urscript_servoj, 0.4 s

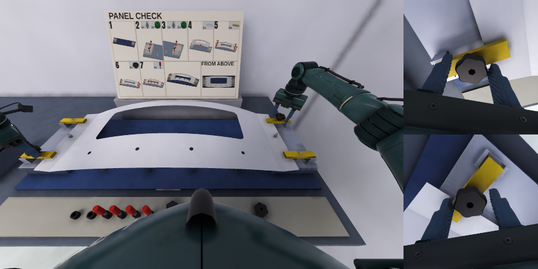R joints 81 35 -75 45 78 -91 -131, 612 -368 97, 0 0 -100, -65 -76 0, 52. L joints 69 79 -69 65 87 -88 132, 413 621 98, 0 -1 -100, -56 -83 1, 52. Torso joints 361. Base. Head 0 46. Camera 110 0 494, 70 0 -72, 0 -100 0
servoj([1.4093, 0.6176, -1.3111, 0.7853, 1.3571, -1.5910, -2.2883]) # right
rq_move(134) # right
servoj([1.2022, 1.3732, -1.2129, 1.1360, 1.5180, -1.5356, 2.3025]) # left
rq_move(135) # left
set_torso([0.361])
set_base([0.000, 0.000, 0.0000])
set_head([0.0001, 0.7980])

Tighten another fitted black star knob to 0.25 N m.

servoj([1.4088, 0.6166, -1.3101, 0.7846, 1.3557, -1.5907, -2.2854]) # right
rq_move(255) # right
servoj([1.2011, 1.3730, -1.2124, 1.1370, 1.5181, -1.5342, 2.2971]) # left
rq_move(254) # left
